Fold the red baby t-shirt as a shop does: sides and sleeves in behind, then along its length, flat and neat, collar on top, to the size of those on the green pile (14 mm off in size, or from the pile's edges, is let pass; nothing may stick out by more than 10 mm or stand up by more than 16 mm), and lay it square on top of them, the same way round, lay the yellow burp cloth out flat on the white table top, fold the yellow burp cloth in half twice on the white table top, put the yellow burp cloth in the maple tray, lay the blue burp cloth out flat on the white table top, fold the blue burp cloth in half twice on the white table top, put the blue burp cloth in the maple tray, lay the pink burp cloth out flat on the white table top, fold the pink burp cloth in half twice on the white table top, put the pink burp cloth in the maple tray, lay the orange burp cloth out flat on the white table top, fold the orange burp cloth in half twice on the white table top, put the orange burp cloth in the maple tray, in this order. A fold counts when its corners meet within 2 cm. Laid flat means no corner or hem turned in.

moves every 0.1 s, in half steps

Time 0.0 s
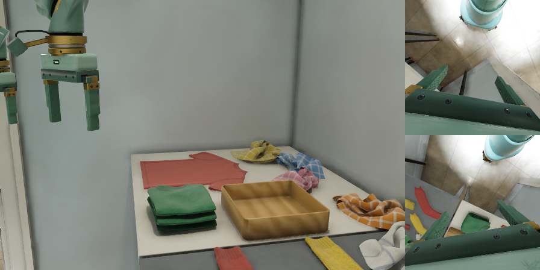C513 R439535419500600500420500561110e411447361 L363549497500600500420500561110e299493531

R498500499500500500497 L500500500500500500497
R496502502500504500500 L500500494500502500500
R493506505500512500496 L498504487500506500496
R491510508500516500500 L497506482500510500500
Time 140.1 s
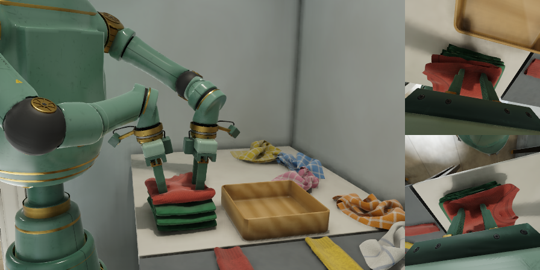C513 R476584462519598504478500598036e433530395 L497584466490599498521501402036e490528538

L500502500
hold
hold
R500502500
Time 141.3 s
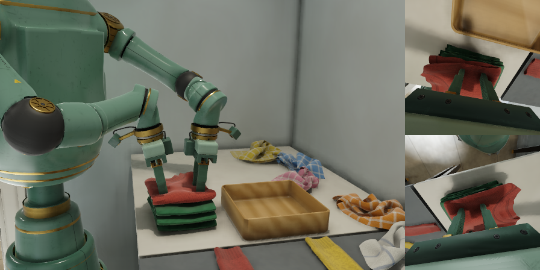C513 R476584461519598504479500598036e432530394 L498585465490599499520501402036e490529537

R503500497 L502500494
R501500496 L502500494
R501500496500502500500 L502500494500502500500
R501500496 L502502494
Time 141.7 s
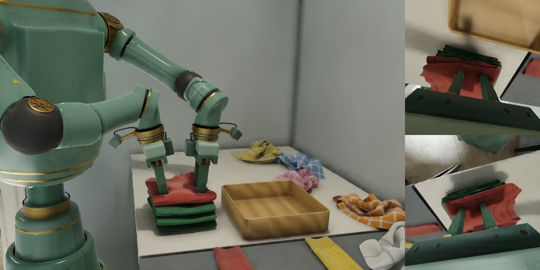C513 R476584460519598504480500598036e432530394 L498585464490599499520501402036e490529536

R503500497 L501500496
L500500497
hold
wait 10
R500502500
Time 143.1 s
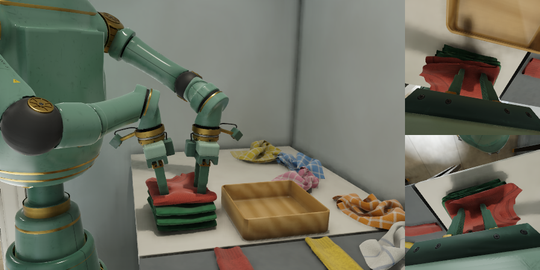C513 R477584460519598504480500598036e432530394 L499585464490599499520501402036e490529535

L500502500
R498500499
hold
R501500498 L500500497
R503502497 L501500496
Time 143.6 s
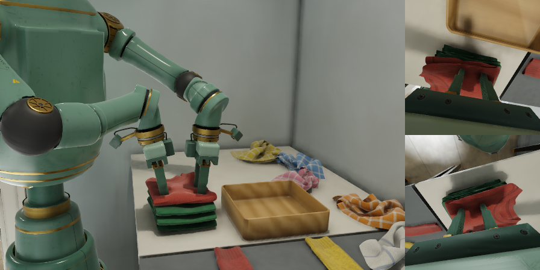C513 R477584459519598504480500598036e432530394 L499585464490599499520501402036e490529535

R501502496 L502500494
R502500494500502500500 L502502494
R502500494 L502502494498502499500
R502500494 L502500494
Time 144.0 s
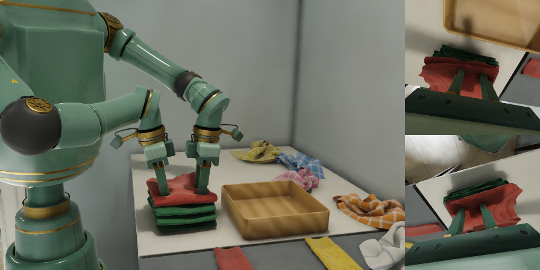C513 R477584459519598504481500598036e432530393 L499585463490599499519501402036e490529534

R502500494 L502500494
R504502493 L504500493
R504502493 L504500493
R502500494 L502502494
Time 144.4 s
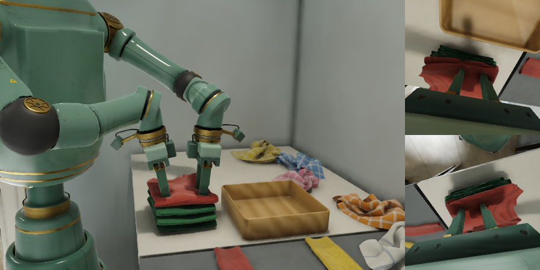C513 R478585457519598504481500598036e431530392 L500585461490599498519500402036e490528532

R501500496 L501502496
L501500496
R501500498500502500500
hold
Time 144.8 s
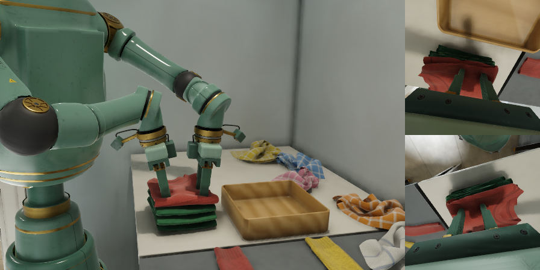C513 R478585457519598504481500598036e431529392 L500585460490599498519500402036e490528532

hold
R500490500500498500500 L500490500
R498480499 L500480500
R500474497498498499500 L500474500500498500500
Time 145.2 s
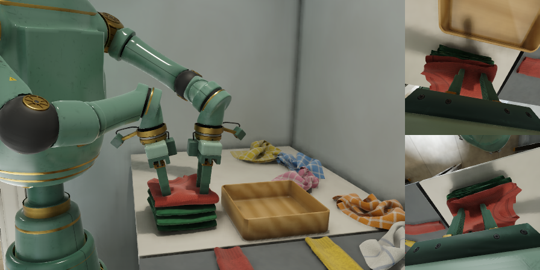C513 R478583456519598504481500598036e432528392 L500584460490599498519500402036e490527532

R498470499 L499470502
R499470502500498500500 L500466503500498500500
R500472500500496500500 L499466502500498500500
R498474499 L500470503500498500500
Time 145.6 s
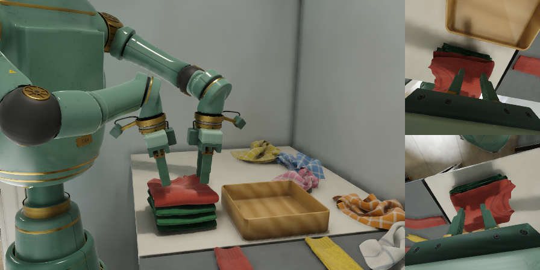C513 R478576456520598504479501598036e433525390 L500576461490599498520500402036e492523533

R498478499 L500476503
R497488500 L499486502
hold
hold
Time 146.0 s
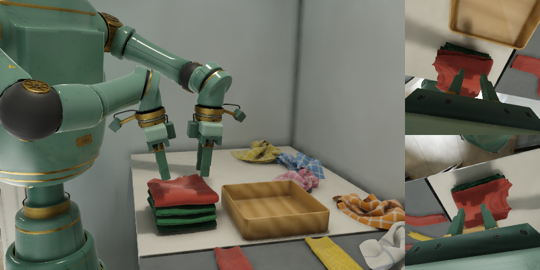C513 R478573456520598504479501598036e434523390 L500573461490599498521500402036e493522533

L500500500
L503500503
R500496500500496500500 L515498513500500497500
R498494499501492498500 L528496526501498496500
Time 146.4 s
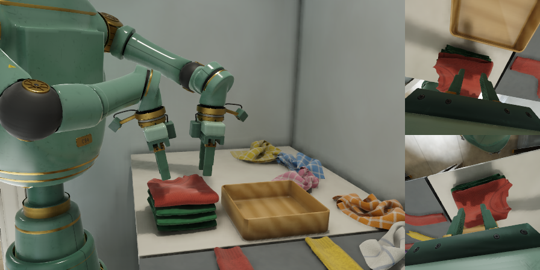C513 R478573456520598504476500597036e434522390 L503573463491600498521500402036e494521534

R497492497501492498500 L537494534502498494500
R497492497500492500500 L543494539501500493500
R495492496500490500500 L546494544501500493500
R493492496500490500500 L548496551502500491504
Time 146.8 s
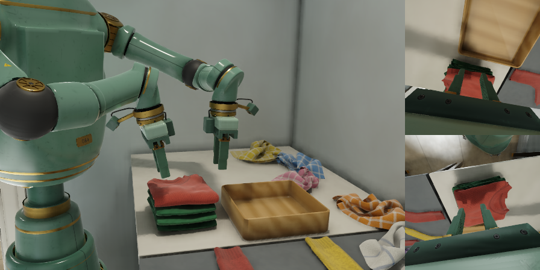C513 R477571455520598506470500595036e433522388 L513572472497600499522500402036e495520541

R491490495500488500500 L551498554502500491500
R491492492500488500494 L554498556502500491500
R492494491500488500500 L555498562502500491500
R491494492500486500500 L557498566503500490500
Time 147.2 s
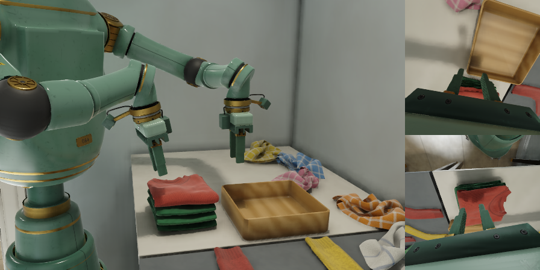C513 R476570453519598508461500592030e431521386 L525572485503600501521500402040e496519550

R488494490499486502500 L555498568503500490500
R486496486497488500500 L554498569503500490500
R483496483497486500500 L551498572502500488500
R480496480496486502500 L548500577502500488505
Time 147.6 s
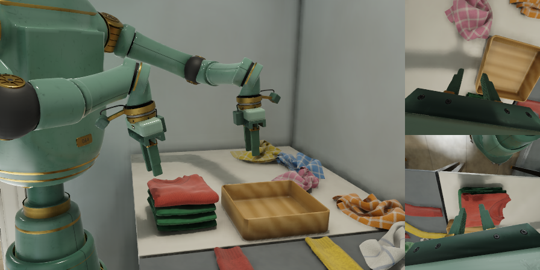C513 R472569450518598508451502587030e429520382 L537571501511599502521500402042e495518561

R478496479496486502500 L545500580503500490500
R478498476496486502500 L548500580502498491500
R478498476497486500500 L548502583501500493500
R478498476497486500500 L545506586501500493500
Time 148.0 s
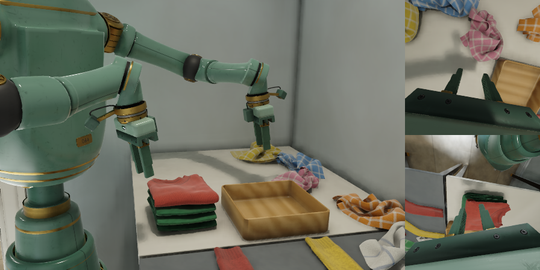C513 R468568445517598508442504581030e425519378 L548572519517598503522500402045e492517571

R477498481496486502500 L544506587502500491500
R479500485496486502500 L540506589504500493500
R480500486496486502500 L536508588502500494500
R481500489496486502500e486504491 L533510585501500493500
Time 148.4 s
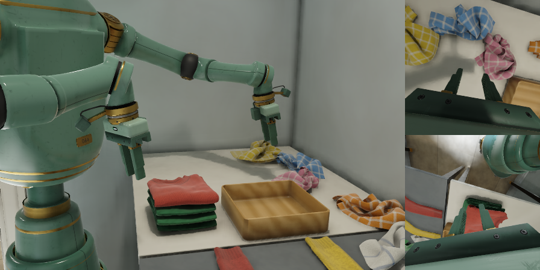C513 R463568441515599506433505574030e421518374 L557574539522597505521500402045e489516580

R484500491496486499500 L528512581501500493500
R485500490496486499500 L525514579501498493500
R485498490497488500500 L519516574502498494500
R485498490497490500500 L513518568502500494500
